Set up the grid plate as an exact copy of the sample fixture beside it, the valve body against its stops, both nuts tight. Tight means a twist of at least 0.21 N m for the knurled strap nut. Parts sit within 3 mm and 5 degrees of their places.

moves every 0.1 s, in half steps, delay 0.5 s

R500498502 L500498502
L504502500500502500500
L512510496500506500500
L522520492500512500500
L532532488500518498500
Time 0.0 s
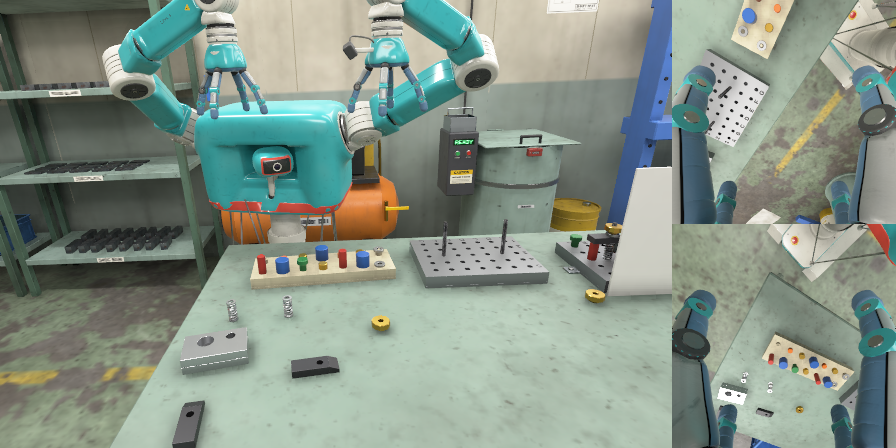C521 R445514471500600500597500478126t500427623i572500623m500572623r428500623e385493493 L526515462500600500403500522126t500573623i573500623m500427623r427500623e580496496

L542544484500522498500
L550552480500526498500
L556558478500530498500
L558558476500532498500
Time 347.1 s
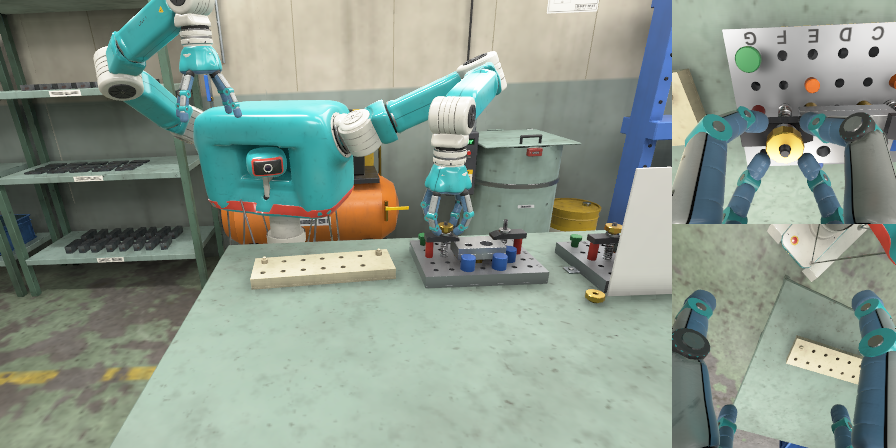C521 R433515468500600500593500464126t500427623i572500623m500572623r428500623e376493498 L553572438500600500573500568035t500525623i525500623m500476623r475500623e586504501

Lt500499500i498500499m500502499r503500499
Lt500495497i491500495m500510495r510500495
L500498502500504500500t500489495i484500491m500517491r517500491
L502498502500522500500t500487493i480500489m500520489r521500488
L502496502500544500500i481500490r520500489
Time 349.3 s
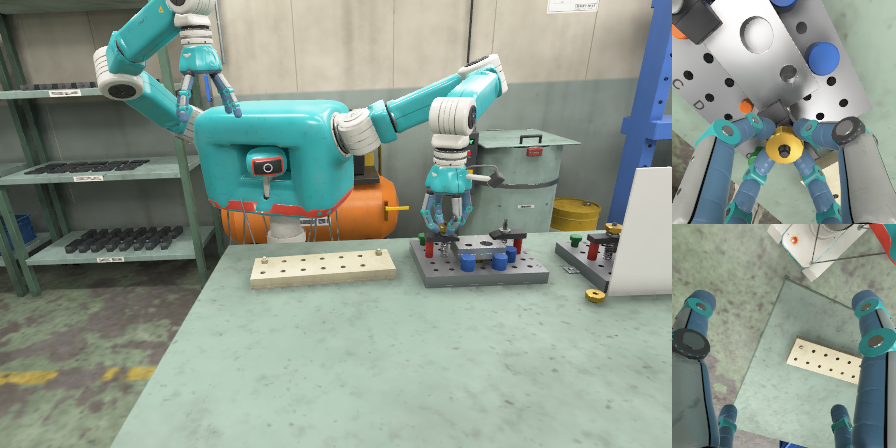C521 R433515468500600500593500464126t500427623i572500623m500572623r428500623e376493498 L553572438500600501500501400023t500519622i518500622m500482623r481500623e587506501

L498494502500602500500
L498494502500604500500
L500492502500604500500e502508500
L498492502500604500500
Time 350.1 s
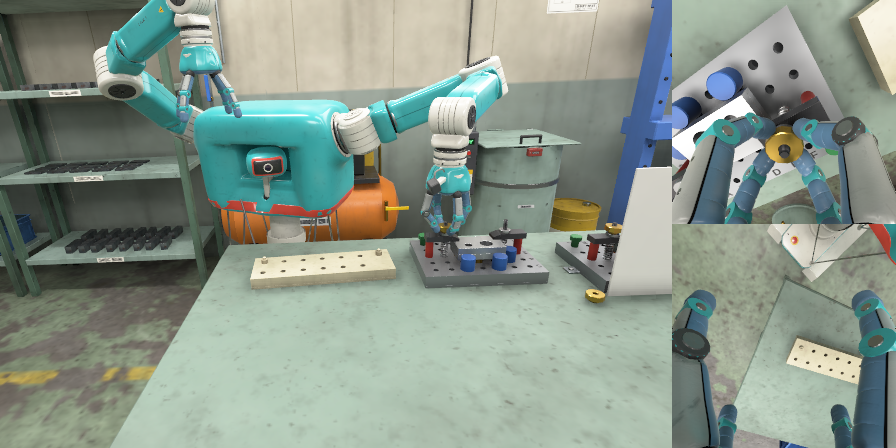C521 R433515468500600500593500464126t500427623i572500623m500572623r428500623e376493498 L553572438501600500400501496024t500519622i519500623m500482623r481500623e587507501

L500496502500604500500
L498496502500606500500
L498496502500604500500e502508498
L500496502502584500500
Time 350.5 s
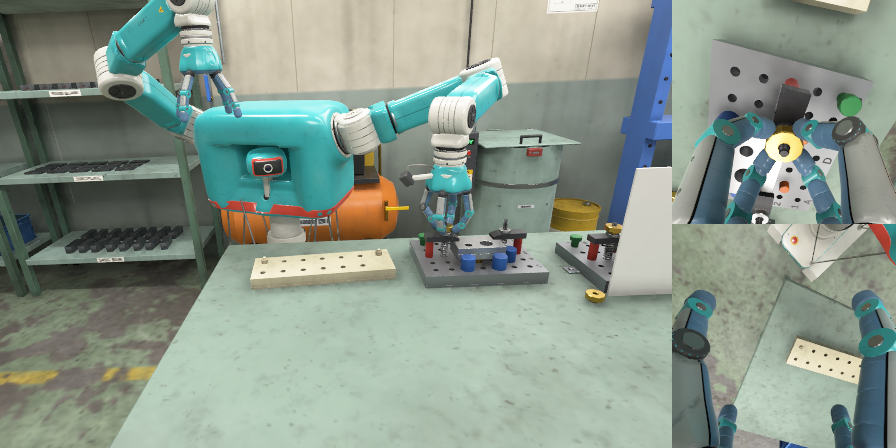C521 R433515468500600500593500464126t500427623i572500623m500572623r428500623e376493498 L553572438501600500425501566024t500519622i519500623m500482623r481500623e587507501

L500496504502560500500
L500496504500534500500
hold
hold
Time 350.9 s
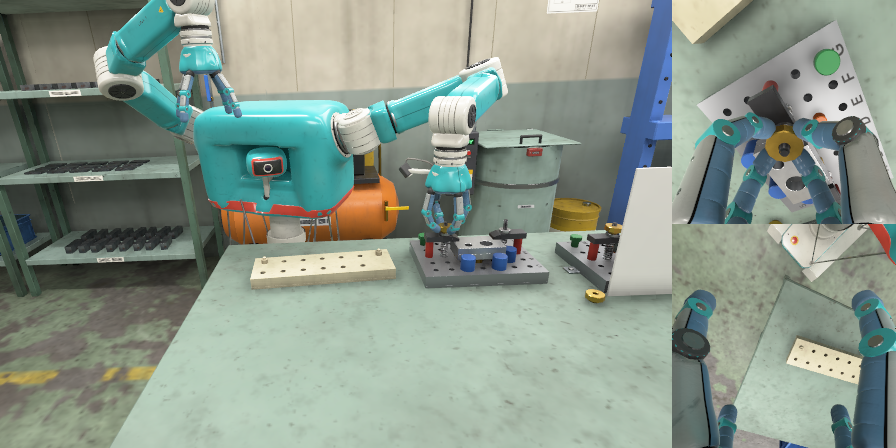C521 R433515468500600500593500464126t500427623i572500623m500572623r428500623e376493498 L553571438500600499501501600024t500520622i519500623m500482622r481500623e588508501

Lt500491496i485500493m501514493r514500493
Lt500497499i495500498m500505498r505500498
Lt500501500i501500500m500499500r499500500
L500498502t500502500i502500500m500498500r498500500
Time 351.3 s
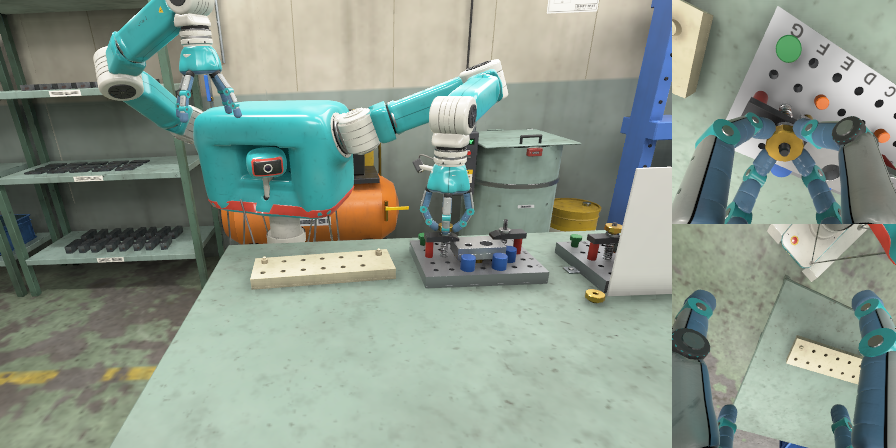C521 R433515468500600500593500464126t500427623i572500623m500572623r428500623e376494498 L553571438500600500528501596023t500519622i519500623m500482622r482500623e588508501

Lt500504500i503500500m500497500r497500500
Lt500504500i504500500m500497500r497500500
Lt500502500i503500500
Lt500501500i504500500m500496500r497500500
L500496502500496500500t500501500r497500500
L500496502500478500500t500502501
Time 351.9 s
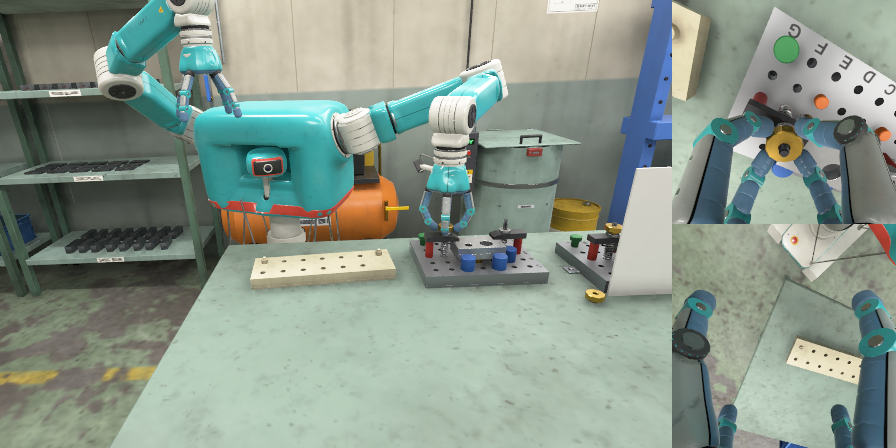C521 R433515468500600500593500464126t500427623i572500623m500572623r428500623e376493498 L553571438500600500529500596030t500522622i521500623m500479623r478500623e588508501

L500496502500454500500
L500496500500424500500m500499500
L502496500500402500500
L502496500500394500500
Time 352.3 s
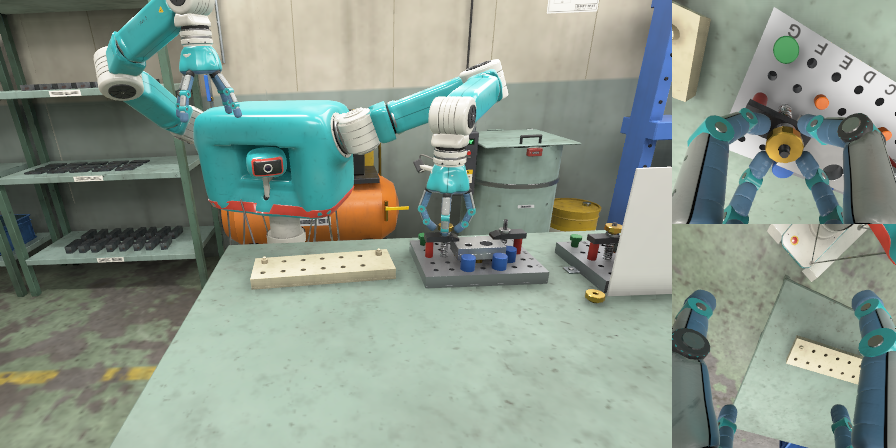C521 R433515468500600500593500464126t500427623i572500623m500572623r428500623e376494498 L553572438500600500528500596035t500524622i525500623m500476623r476500623e588508501

L500496502500392500500
L500496502500390500500e502504500
L500496502498394500500
L500498500498414500500
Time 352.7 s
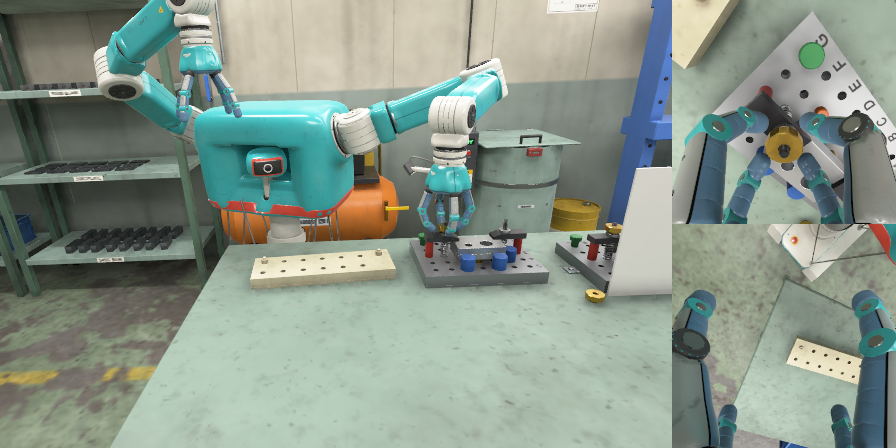C521 R433515468500600500593500464126t500427623i572500623m500572623r428500623e376493498 L553572438500600500476500597038t500526623i526500623m500474623r474500623e587507501

L500498502500436500500
L500496502500466500500
hold
hold
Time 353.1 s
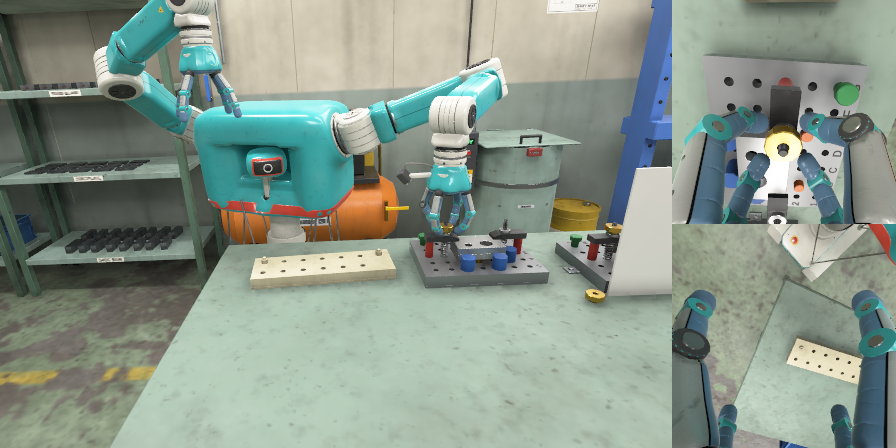C521 R433515468500600500593500464126t500427623i572500623m500572623r428500623e376493498 L553571438500600500414500550038t500526623i526500623m500474623r474500623e587507501

hold
Lt500495500i496500500m500504500r505500500
hold
Lt500495500i496500500m500504500r505500500
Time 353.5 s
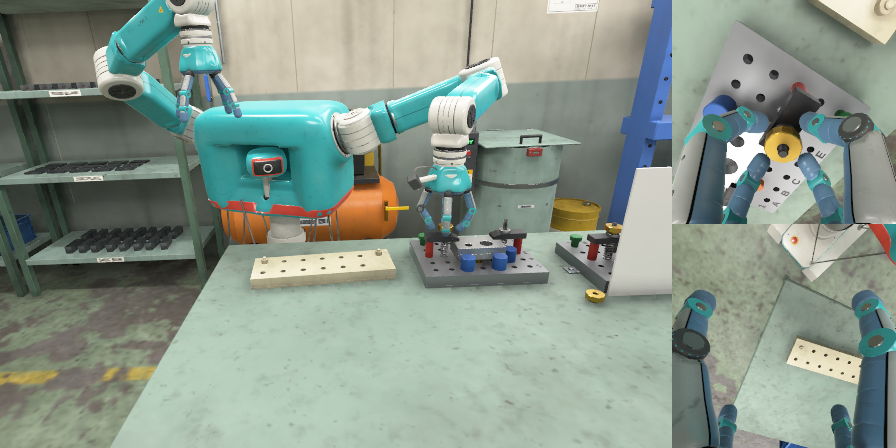C521 R433515468500600500593500464126t500427623i572500623m500572623r428500623e376493498 L553572438500600500403500522038t500526623i526500623m500474623r474500623e587507501

Lt500495500i496500500m500505500r505500500
Lt500495500i496500500r505500500
Li496500500m500505500r505500500
Lt500498499i499500499m500502499r502500499
Lt500487494i483500492m500517492r517500491
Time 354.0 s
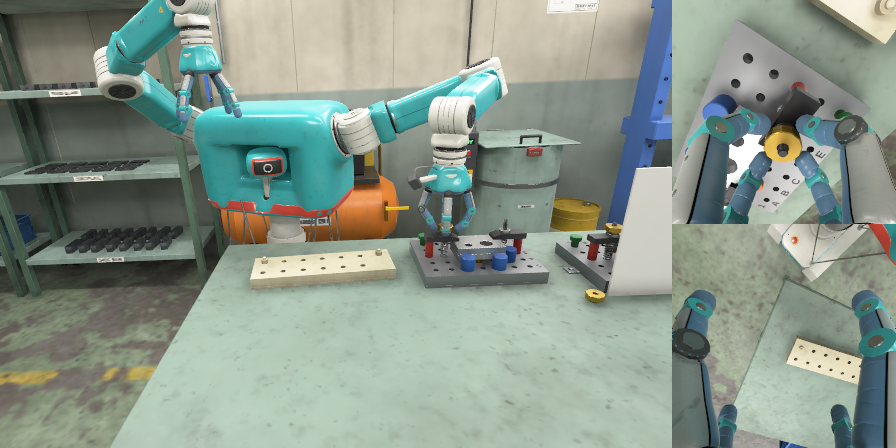C521 R433515468500600500593500464126t500427623i572500623m500572623r428500623e376493498 L553572438500600500403500523030t500521623i522500623m500477623r478500623e587507501

L500498500t500477486i469500480m500531480r531500479
Lt500471479i462500470m500538470r538500469
Lt500472480i463500472m500537471r537500471
Li464500472
Lt500473481
L500494500500502500500
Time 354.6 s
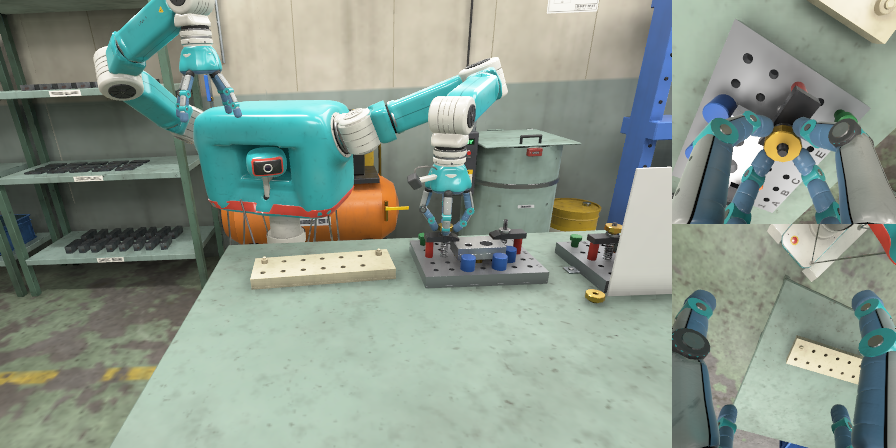C521 R433515468500600500593500464126t500427623i572500623m500572623r428500623e376493498 L553572438500600500403500523024t500518623i520500623m500481623r482500623e587507501

L500494502500508500500
L500496502500514500500
L500496500500522500500
L500494500500526500500
L500494500500528500500
L502494500500528500500
